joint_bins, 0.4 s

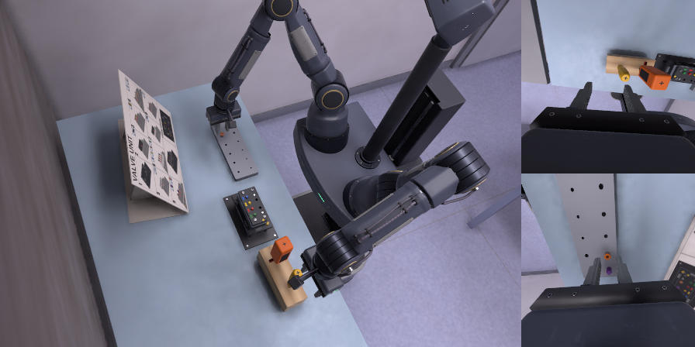R joints 23 29 4 118 -41 33 -75, 375 -321 69, 0 0 -100, 100 -1 0, 26. L joints -28 10 -41 99 -13 69 -6, 407 326 285, 0 0 -100, 3 -100 0, 58. Torso joints 596. Base. Camera 773 490 1349, -30 -40 -86, -90 42 12

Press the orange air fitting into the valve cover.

128 130 127 128 126 126 129 59 129 128 128 127 128 129 126 136 128 128 128 128
